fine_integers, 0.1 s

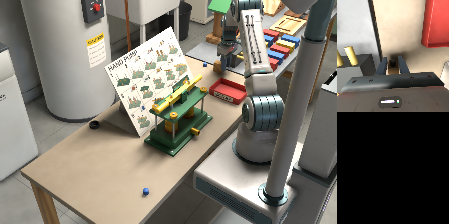R 462 -453 41, 0 0 -100, -4 100 0, 31. Base. Camera -292 920 965, 49 -62 -61, -78 -63 0
46193,-45288,4078,682,-31362,6,3069,0,0,0

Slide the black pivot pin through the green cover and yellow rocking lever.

46340,-45308,4066,819,-31358,6,2569,-2,-1,-3
